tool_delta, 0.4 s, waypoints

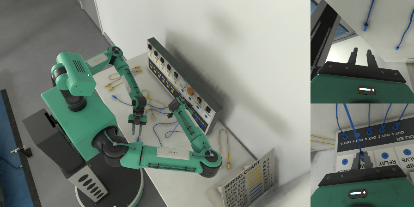R 234 1133 729, 54 77 35, -54 0 84, 13. L -113 1217 610, -10 77 -64, 99 0 -15, 30. Base. Camera 2127, 0 82 57, 100 0 0

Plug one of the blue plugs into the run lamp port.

R494502506500500500487 L500500500 B500500500
